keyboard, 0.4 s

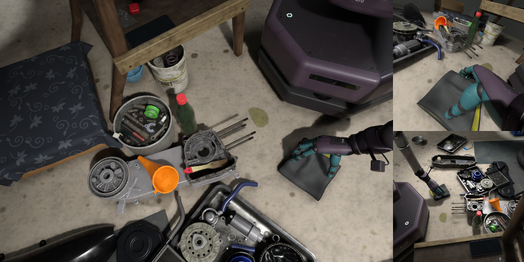R 302 790 238, -26 92 -31, -88 -9 47, 96, tips 15 -12 123, 21 105 124, 4 106 125, -13 106 122, -28 105 102. Camera 840, -8 90 43, 100 9 0

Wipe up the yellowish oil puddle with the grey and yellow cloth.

> a1 f10 w1 i1 e1 j1
